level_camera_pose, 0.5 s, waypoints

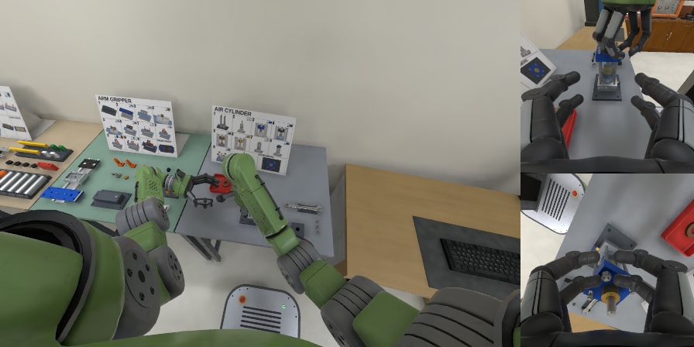R -60 680 333, 0 100 0, -45 0 89, 15, tips 18 -15 131, 18 16 130, -18 16 131, -18 -16 131. L -192 669 387, 96 26 -14, -14 0 -99, 72, tips 18 44 147, 18 -44 147, -18 -43 147, -18 44 146. Base. Camera 829, 0 81 59, 100 0 0
R485670333500600500455500589015t500500500i500500500m500500500r500500500 L452667347596526486486500401072t500500500i500500500m500500500r500500500 B500500500

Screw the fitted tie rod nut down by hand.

R487670331500600500408500540015i500499500 Lr500500501
